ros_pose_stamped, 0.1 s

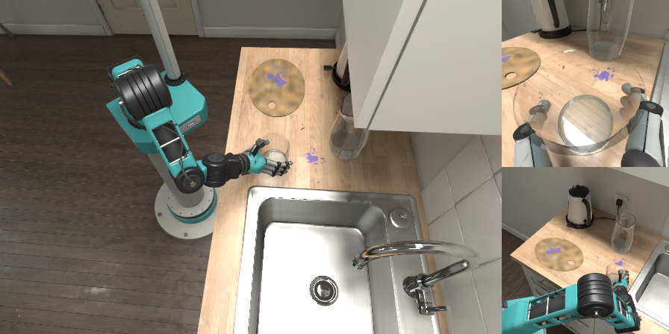R 506 201 56, 12 89 -45, 99 -13 1, 98, tips 0 -57 122, 19 55 123, 0 55 123, -19 55 123. Camera 883 -161 888, -41 29 -87, 64 77 -5
pose: {position: {x: 0.5057, y: 0.2014, z: 0.0556}, orientation: {x: -0.639, y: -0.561, z: -0.398, w: 0.343}}
gripper: {position: 0.0977}
thumb: {thumb_x: 0.0000, thumb_y: -0.0573, thumb_z: 0.1218}
index: {index_x: 0.0193, index_y: 0.0552, index_z: 0.1231}
middle: {middle_x: 0.0000, middle_y: 0.0552, middle_z: 0.1230}
ring: {ring_x: -0.0193, ring_y: 0.0552, ring_z: 0.1227}

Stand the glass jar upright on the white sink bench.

pose: {position: {x: 0.5055, y: 0.2004, z: 0.0556}, orientation: {x: -0.640, y: -0.561, z: -0.398, w: 0.343}}
gripper: {position: 0.0986}
thumb: {thumb_x: 0.0000, thumb_y: -0.0583, thumb_z: 0.1218}
index: {index_x: 0.0193, index_y: 0.0562, index_z: 0.1231}
middle: {middle_x: 0.0000, middle_y: 0.0558, middle_z: 0.1229}
ring: {ring_x: -0.0193, ring_y: 0.0559, ring_z: 0.1227}
